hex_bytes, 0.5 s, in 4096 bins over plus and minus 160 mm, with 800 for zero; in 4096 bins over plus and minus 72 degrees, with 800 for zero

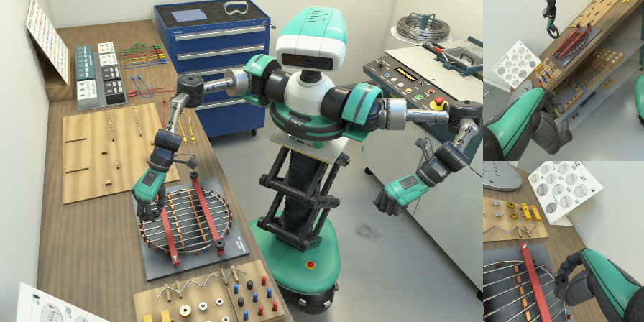R -243 851 811, 0 100 -1, -54 -1 -84, 22, tips 16 27 125, 23 63 125, 7 65 125, -10 43 56, -22 42 51. L 427 801 780, -1 100 0, 99 1 15, 5, tips 18 -32 106, 18 -61 108, 6 -44 74, -10 -41 66, -22 -39 59. Base. Camera 965, 1 63 78, 100 -1 0

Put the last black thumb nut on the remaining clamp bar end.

7FE7FB804800800800EDF800800800800800800800800800800800800800800800800800800800800800F13800800800800800800800800800800800800800800800B9AD12613
